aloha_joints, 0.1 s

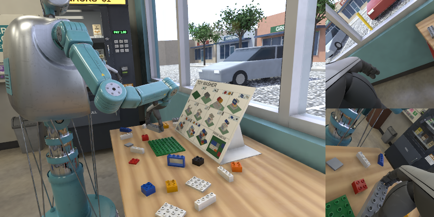R joints 4 41 1 96 78 -90 -86, 349 -341 67, 1 0 -100, 1 100 0, 91, tips 16 -6 125, 21 100 125, 4 100 125. L joints 18 -6 -27 137 -18 -115 15, 396 104 243, 0 0 -100, -100 0 0, 96, tips 15 12 123, 21 -106 124, 4 -106 125. Torso joints 319. Base. Camera -250 -1079 385, 65 72 -24, 73 -68 -7
[0.317, -0.111, -0.473, 2.390, -0.319, -2.009, 0.256, 1.00, 0.015, 0.012, 0.123, 0.021, -0.106, 0.124, 0.004, -0.106, 0.125, 0.076, 0.717, 0.025, 1.670, 1.358, -1.569, -1.498, 0.94, 0.016, -0.006, 0.125, 0.021, 0.100, 0.125, 0.004, 0.100, 0.125, 0.319, 0.000, 0.000, 0.000]

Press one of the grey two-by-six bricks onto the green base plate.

[0.316, -0.110, -0.474, 2.389, -0.320, -2.008, 0.257, 1.00, 0.015, 0.012, 0.123, 0.021, -0.106, 0.124, 0.004, -0.106, 0.125, -0.082, 0.744, 0.192, 1.680, 1.399, -1.507, -1.481, 0.79, 0.016, 0.023, 0.127, 0.020, 0.081, 0.128, 0.004, 0.091, 0.126, 0.319, 0.000, 0.000, 0.000]
